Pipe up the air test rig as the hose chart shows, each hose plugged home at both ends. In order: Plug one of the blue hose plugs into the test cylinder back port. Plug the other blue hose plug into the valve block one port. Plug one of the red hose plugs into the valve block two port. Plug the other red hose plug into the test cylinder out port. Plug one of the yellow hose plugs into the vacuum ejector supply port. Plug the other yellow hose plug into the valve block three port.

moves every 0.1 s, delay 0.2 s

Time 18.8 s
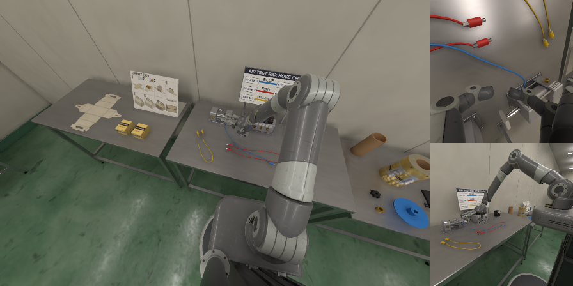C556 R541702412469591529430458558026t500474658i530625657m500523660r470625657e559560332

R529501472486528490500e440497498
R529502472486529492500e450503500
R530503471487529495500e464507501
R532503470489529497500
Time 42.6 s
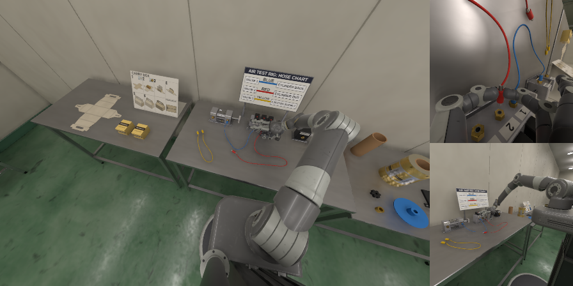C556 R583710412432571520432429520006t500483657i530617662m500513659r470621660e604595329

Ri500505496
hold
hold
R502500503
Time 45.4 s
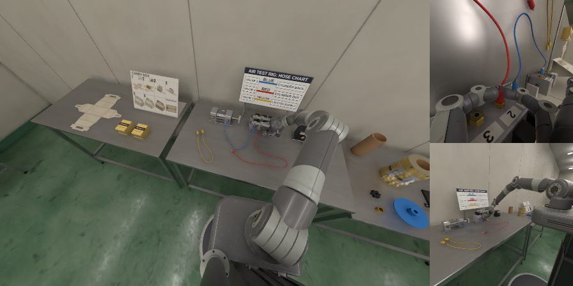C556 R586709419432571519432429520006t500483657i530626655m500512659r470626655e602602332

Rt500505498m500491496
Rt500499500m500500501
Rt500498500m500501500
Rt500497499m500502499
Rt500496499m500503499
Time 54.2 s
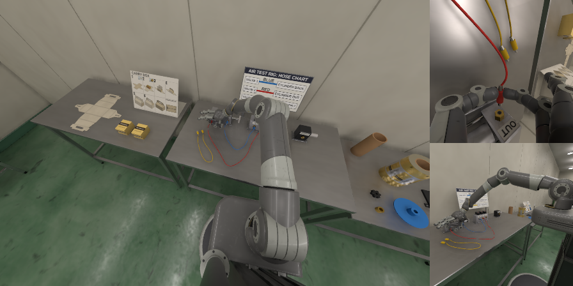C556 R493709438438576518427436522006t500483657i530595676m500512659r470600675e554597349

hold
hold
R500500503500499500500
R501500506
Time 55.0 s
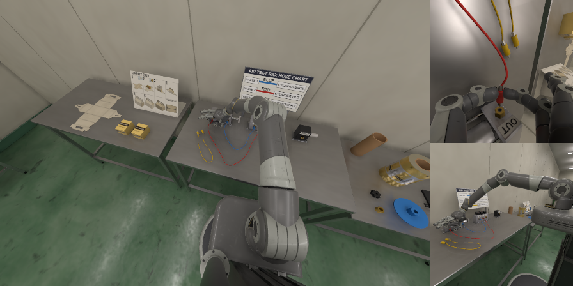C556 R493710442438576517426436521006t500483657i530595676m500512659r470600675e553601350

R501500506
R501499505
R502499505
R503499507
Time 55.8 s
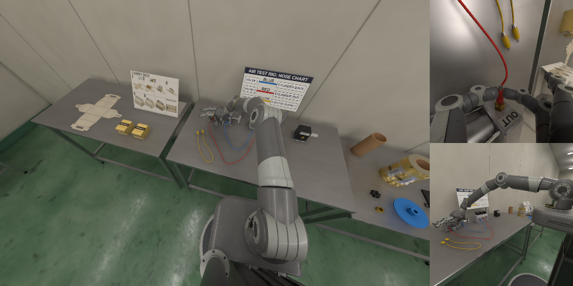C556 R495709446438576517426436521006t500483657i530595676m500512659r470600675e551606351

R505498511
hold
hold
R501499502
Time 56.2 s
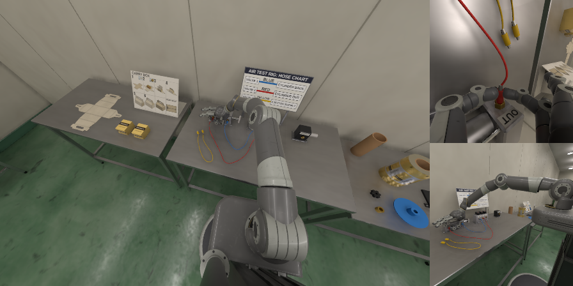C556 R495710447438576517426436521006t500483657i530595676m500512659r470600675e551607351

R499500498
R499500497
hold
hold
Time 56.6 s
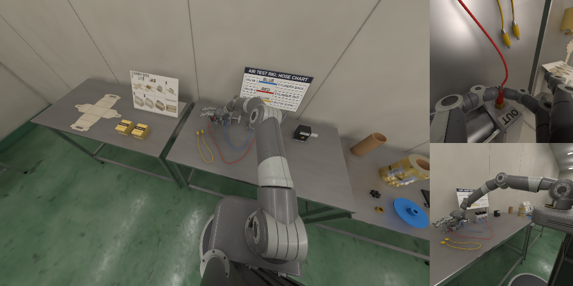C556 R494710446438576518426436521006t500483657i530595676m500512659r470600675e551605350

Rt500514492m500476485
Rt500505498m500491496
Rt500499500m500500501
Rt500498500m500501500
Rt500497499m500502499
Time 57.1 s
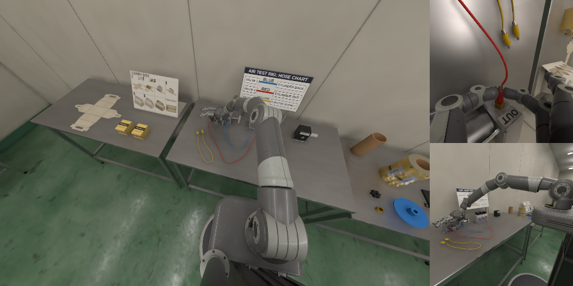C556 R495709446438576518426436521008t500482658i530595676m500513661r470600675e551605351

Rt500496499m500503499
Rt500491500i500514493m500510499r500512492
Ri500517491m500511500r500518488
Rt500497501i500520488m500507500r500519487
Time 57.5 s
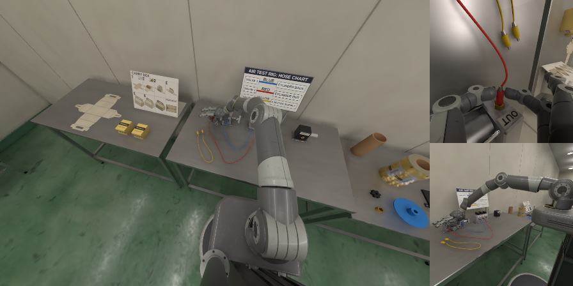C556 R494710446438577517426436521017t500477657i530597675m500517660r470601674e551605351

Ri500516489m500502500r500514489
Ri500513490m500499500r500509493
R502496498
R504492495500499499500r500503497
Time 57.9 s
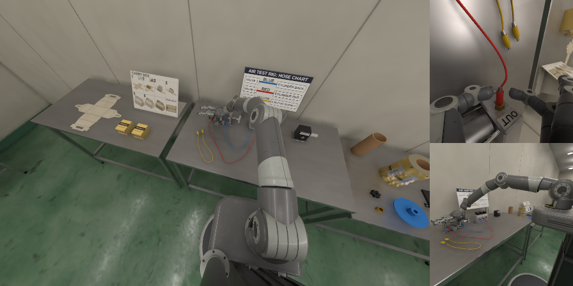C556 R494710446438576517426436521027t500474658i530620661m500524660r470621660e551605351

R502486490499495495500i500502498
R498483484497491490500r500501499
R491485482497485483500i500501499r500503497
R486491482497479477500r500503497
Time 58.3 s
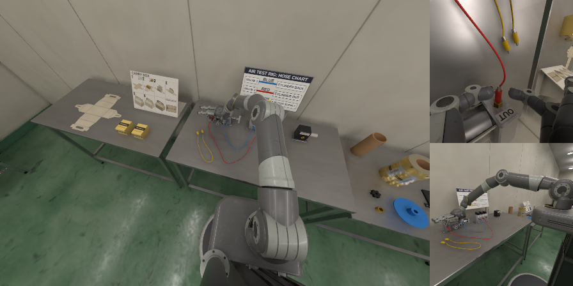C556 R495704441443581512421442516026t500474658i530624657m500523660r470621661e549597349

R482497483499477473500r500504496
R480501483501476472500
R478503481503477474500r500505496
R478505480504481477500
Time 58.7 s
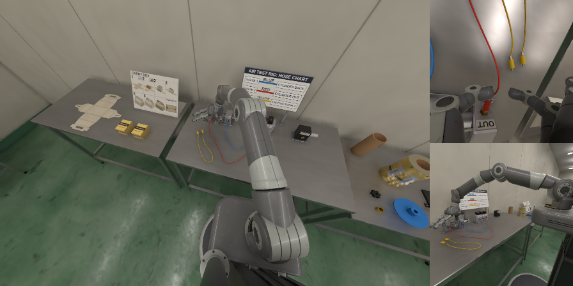C556 R489703433475597497404475487026t500474658i530624657m500523660r470621661e527595347

R480506480503487484500r500504496
R482506482502493492500r500501499
R488505487501497496500
R492503492
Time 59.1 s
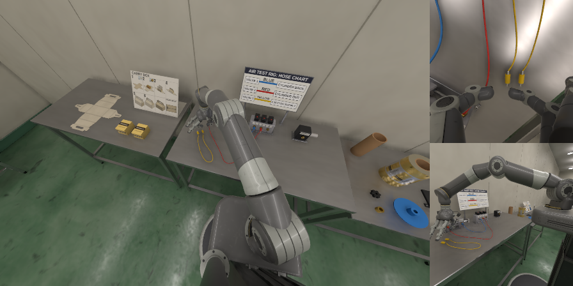C556 R481705425499600500406499466026t500474658i530624657m500523660r470625657e512592342

R496501496
R499501498
hold
hold
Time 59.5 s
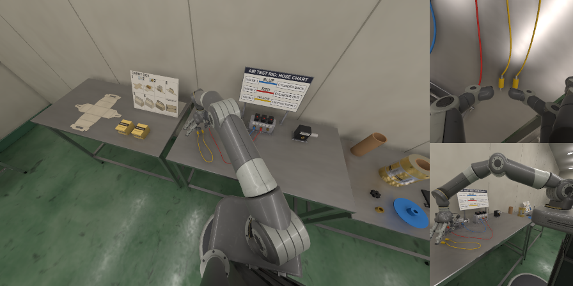C556 R478706423500600500406500465026t500474658i530624657m500523660r470624657e510591341

R500505500
R502511500
R503518501
R502522501
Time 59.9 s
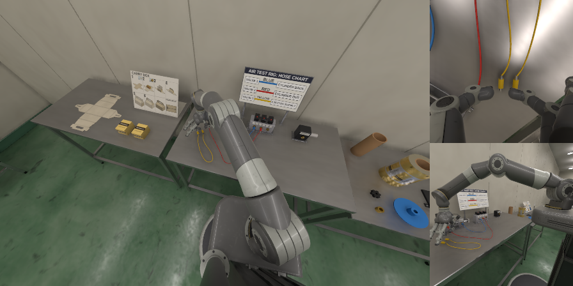C556 R478709423500600500406500465026t500474658i530624657m500523660r470624657e510593342

R501520500
R501515500
R501510500
R501507500
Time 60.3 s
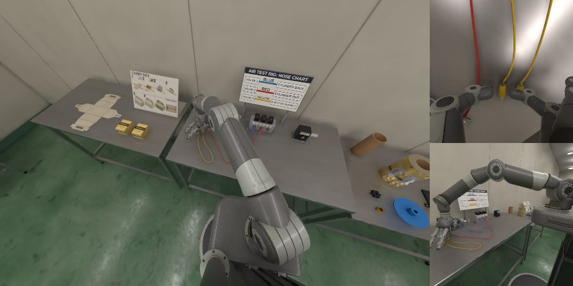C556 R479717423500600500406500465026t500474658i530624657m500523660r470624657e510599343

R502503501e498501499
R505502502500502500500
R508502503500505500500
R509502503500507500500m500501501
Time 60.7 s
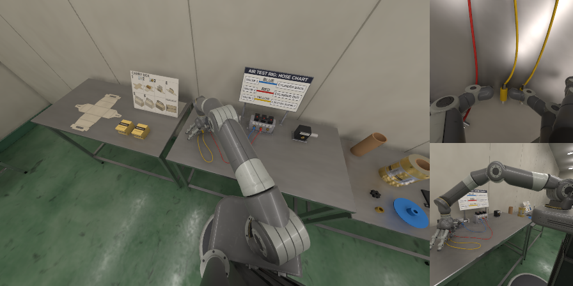C556 R480719423500600500406500467026t500474658i530624657m500523660r470624657e509601343

R509502503501507500500
R507502503501506500500
R504504502
R501506500
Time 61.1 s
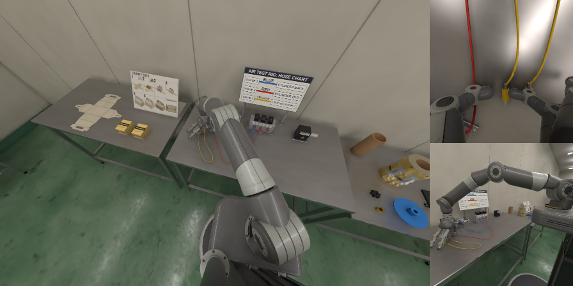C556 R484720425499600500403499476027t500474658i530624657m500524660r470624657e511600344

hold
hold
Rt500504500m500496500
Rt500505500m500495500
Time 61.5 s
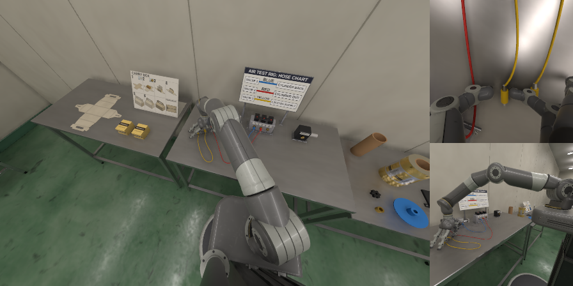C556 R484721425500600500403500477026t500474658i530624657m500524660r470624657e511601344

Rm500495500
Rt500504500m500495500
Rm500495500
Rt500503500m500495500
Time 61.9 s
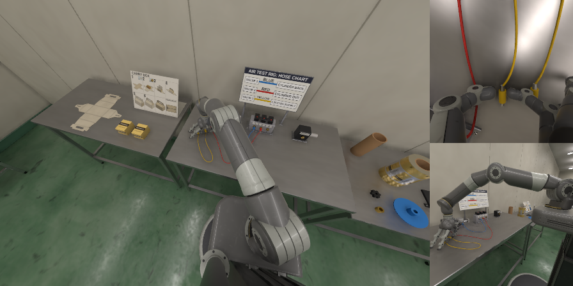C556 R484721425500600500403500477017t500479658i530624657m500519660r470624657e511601344

Rt500503500m500495500
Rt500501500m500500501
Rt500506496i500497503m500489494r500497502
Rt500514492i500493506m500477486r500494505
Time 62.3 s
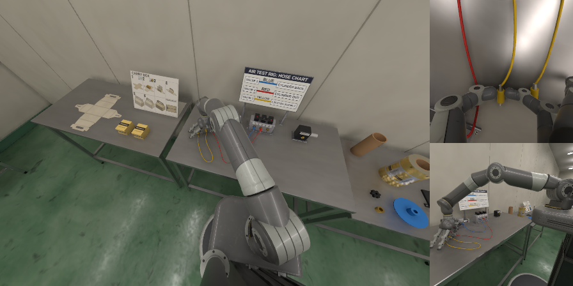C556 R484721425500600500403500477011t500480658i530624657m500515660r470624657e511601344

Rt500519488i500493506m500469478r500493506
R500496500t500519489i500492506r500492506
R501492499i500492506m500471480r500492506
R500484498t500519489i500492506r500492506
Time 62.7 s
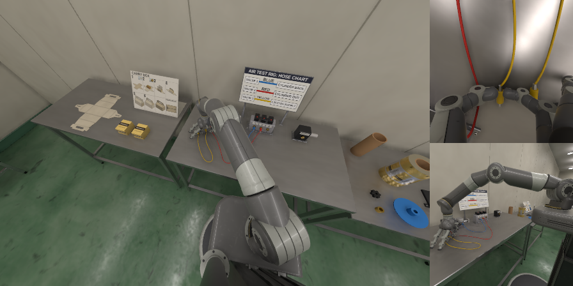C556 R484720425499600500403500477006t500482657i530618662m500512659r470618662e511601344

R500475495i500492505r500492505
R505470488500501500500i500492505r500492505
R512472480499502500500i500492505r500492505
R522480470499502500500i500492505r500492505
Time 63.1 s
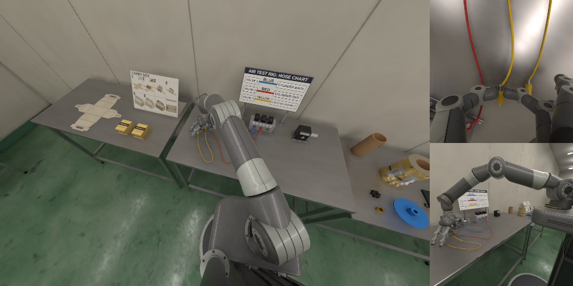C556 R485711422499600501403500477006t500483657i530608669m500512659r470608669e512590341

R529489462499502499500i500492505r500492505
R534493456499503499500
R537495454499504500500e514460481
R542496454499504500500
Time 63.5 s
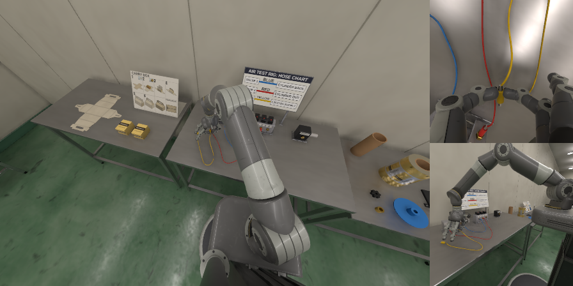C556 R497705406500600500402500481006t500483657i530599675m500512659r470599675e517570334

R545497457499504500500
R549497461499505500500
R551498464499506499500
R552499467499505499500
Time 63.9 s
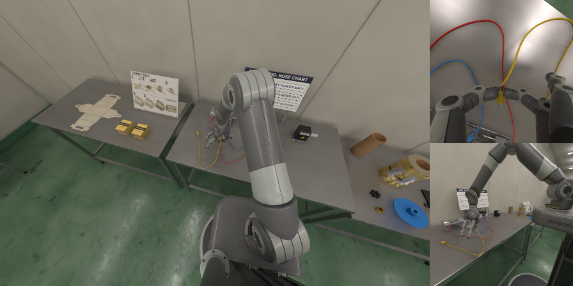C556 R516703387499600501401499488006t500483657i530598675m500512659r470598676e527556327

R553500469499505500500
R555500471499506500500e528488491
R556500473499506500500
R557500475499506500500
